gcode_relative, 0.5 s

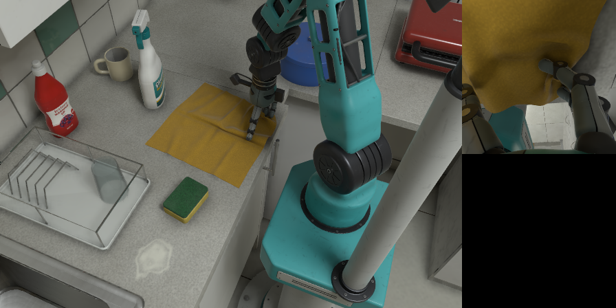R 268 -169 15, -1 1 -100, -4 -100 -1, 96, tips 0 -81 111, 19 7 123, 0 30 123, -19 27 123. Camera 47 579 833, 24 -58 -78, -92 -39 0

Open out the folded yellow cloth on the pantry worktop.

G91 G1 X-0.2 Y-3.3 Z4.4 A-0.3 B0.0 C0.1 S98.2
M100 (middle) 0.0 -0.1 -0.1
